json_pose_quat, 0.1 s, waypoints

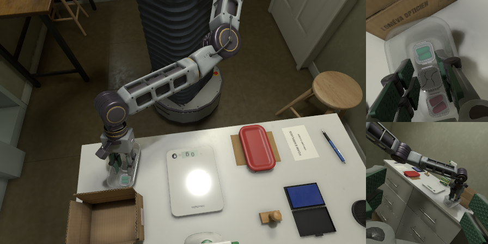R 413 -121 318, 14 99 -9, 99 -13 9, 112. L 799 369 52, 36 22 -91, 53 -85 1, 34. Camera 821 656 735, -35 -30 -89, -61 79 -3
{"right": {"position": [0.413, -0.121, 0.318], "rotation": [0.419, -0.534, -0.509, -0.529], "gripper": 0.112}, "left": {"position": [0.799, 0.369, 0.052], "rotation": [0.058, -0.938, -0.272, -0.209], "gripper": 0.034}}

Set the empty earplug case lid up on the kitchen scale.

{"left": {"position": [0.799, 0.370, 0.058], "rotation": [0.060, -0.936, -0.279, -0.207], "gripper": 0.029}}
